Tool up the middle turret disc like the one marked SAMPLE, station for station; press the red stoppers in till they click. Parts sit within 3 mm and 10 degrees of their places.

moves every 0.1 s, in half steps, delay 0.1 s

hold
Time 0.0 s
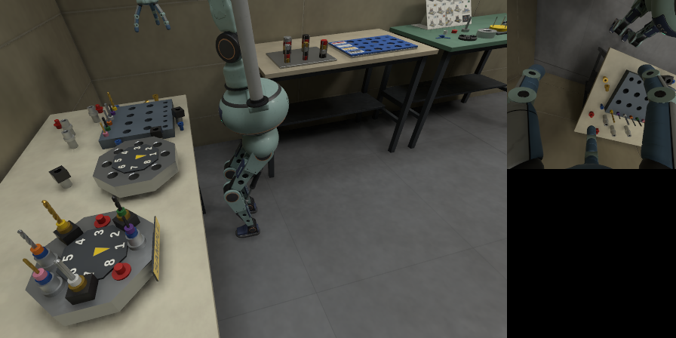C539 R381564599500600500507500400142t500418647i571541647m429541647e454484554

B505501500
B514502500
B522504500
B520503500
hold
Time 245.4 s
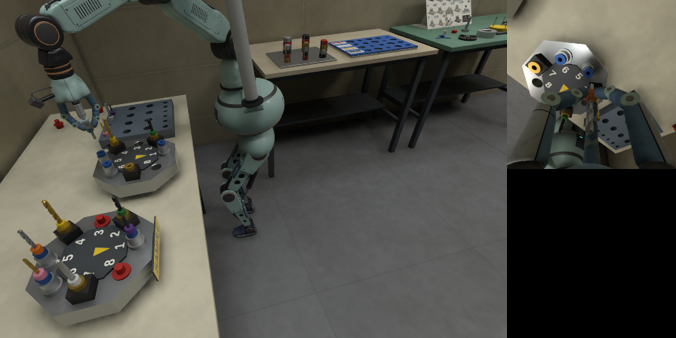C539 R373596422500600501443500582012t500486646i511507645m487508646e423517493

R502534496t500518490i482489488m521485486
R500518500t500515492i485491491m517487489
R500506500
hold
hold
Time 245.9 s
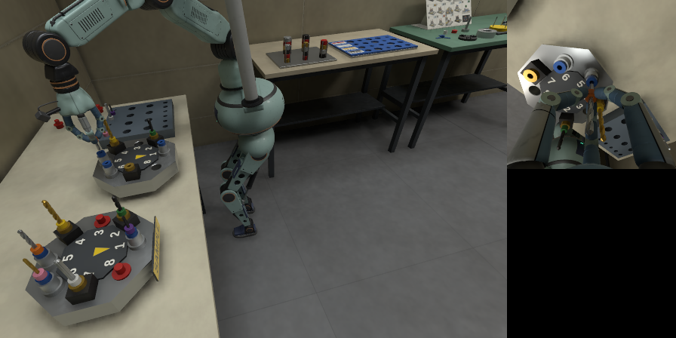C539 R373603421500600500444500583013t500486646i511507645m487508646e422520490

hold
R499506502
R499514502499500497500
R500518500
R498520499501500498500
R500524500
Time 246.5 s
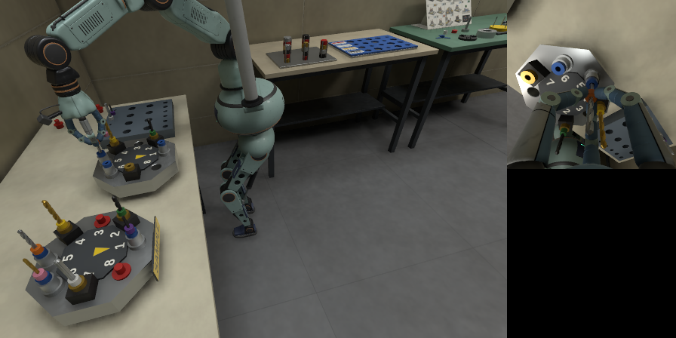C539 R373606421501600500444501583013t500486646i511507645m487508646e421521490

R500528500
R499530502
R499528502
R500518500
hold
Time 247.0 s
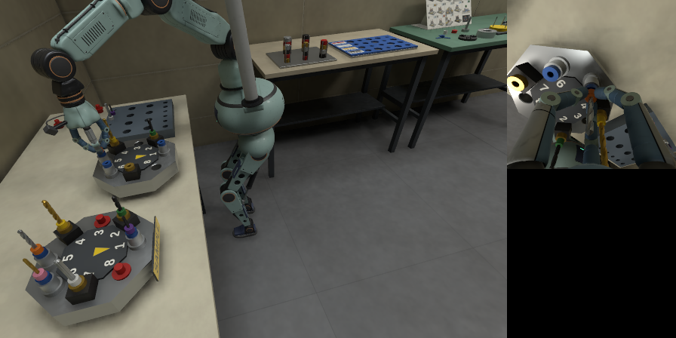C539 R373613421502600500443501582012t500486646i511507645m487508646e420523489

Rt499517491i483490489m519484487
Rt499519489i481488487m521483484
Rt500515492i484490490m518486488
R500502500t500505498i495497498m506495497
R500496500t500499500i501501500m499501500
R500478500t500497500i503502500m497502500
R500452500t500495500i504503500m496503500
R498424504t500492500i507504501m494503500
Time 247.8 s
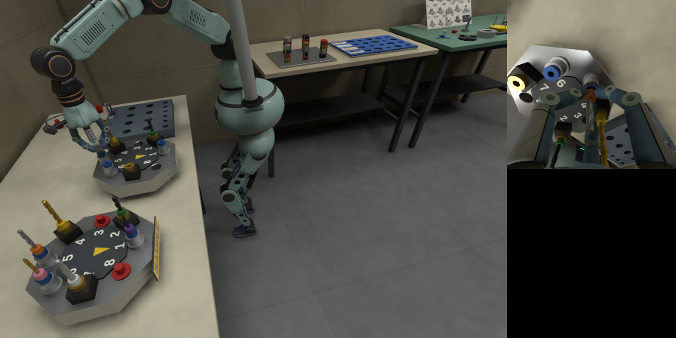C539 R373611421502600500443501582017t500484647i513508646m485509647e420523489

R496406509t500494500i506503501m495502500
R490404522m497501500
R483416536
R472458560
R463504580
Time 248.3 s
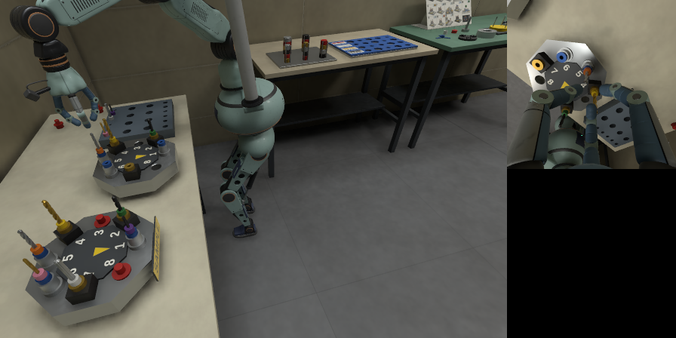C539 R371590424501600500443501582030t500477646i519511646m479512646e422515495

R457530588502500501500
R457536588
R460536587
R460536585499500502500
R460536585
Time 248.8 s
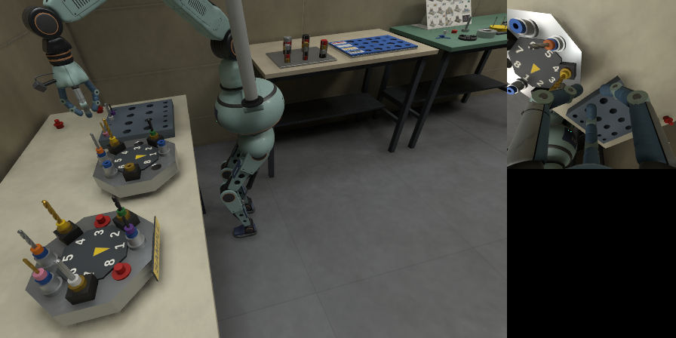C539 R360594448501600500443501582030t500477646i520511646m479512646e420508507

R460536587
R461540583
R463542575
R474544556
R485542533
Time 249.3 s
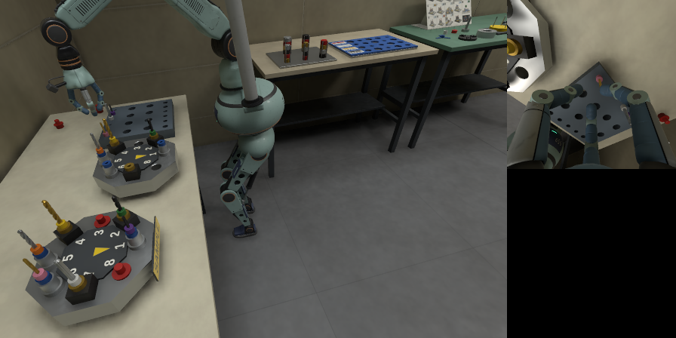C539 R349605471501600499443501582030t500477646i520512646m479512646e415507517

R494530513
R498518504
hold
R501502498
hold
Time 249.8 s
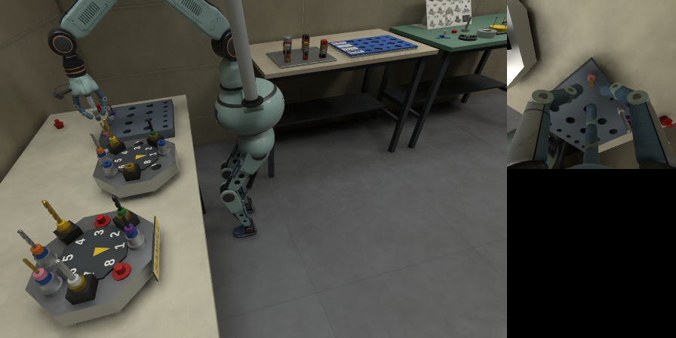C539 R347612476501600500443501582030t500477646i520512646m479512646e412508517

hold
R500516500
R498534499
R498548499
R500552500
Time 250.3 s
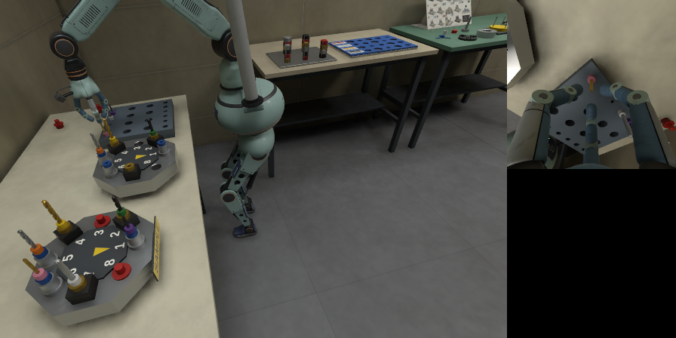C539 R347615475501600500443501582030t500477646i520512646m479512646e411510516

R500554500
R500552500
R500544500
R500532500
R500516500
